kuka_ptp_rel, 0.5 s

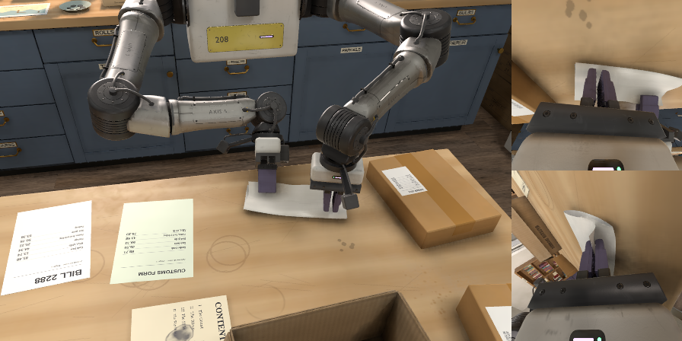R joints 74 19 -97 113 27 -98 15, 511 -26 878, 71 -13 -69, -68 13 -72, 2. L joints 93 19 -105 76 96 -77 -142, 609 84 908, 0 0 -100, -30 -95 0, 7. Torso joints 280. Base. Camera 1201 -194 1503, -76 16 -63, 19 98 1

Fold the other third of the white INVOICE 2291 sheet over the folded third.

R: PTP_REL {A1 0.11, A2 0.01, A3 0.10, A4 0.07, A5 0.13, A6 -0.08, A7 -0.05}
R: GRIP(0.0)
L: PTP_REL {A1 -2.85, A2 0.45, A3 -2.38, A4 -1.99, A5 -1.24, A6 3.75, A7 -2.13}
L: GRIP(8.5)
SET_torso({t1 -1.3})
